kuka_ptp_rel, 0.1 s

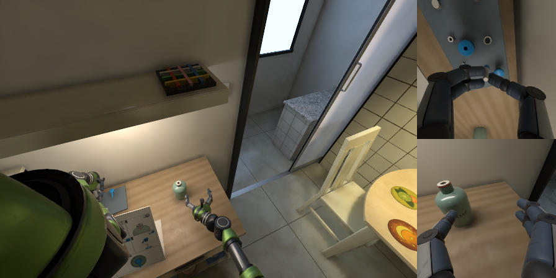R joints -45 9 59 101 -30 -8, 498 243 107, 79 53 -31, 56 -83 0, 105, tips 0 -62 146, 12 61 147, -12 61 147. L joints 70 24 63 32 -60 125, 324 750 94, 0 1 -100, 91 42 0, 3, tips 0 10 129, 12 -10 131, -12 -10 130. Torso joints 761. Base. Camera 109 34 970, 66 25 -71, 36 -93 0

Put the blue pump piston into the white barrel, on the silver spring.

R: PTP_REL {A1 -0.03, A2 0.04, A3 -0.05, A4 0.01, A5 0.03, A6 -0.01}
R: GRIP(105.7)
L: PTP_REL {A1 -1.54, A2 -1.77, A3 4.25, A4 0.39, A5 -3.27, A6 -0.77}
L: GRIP(2.2)
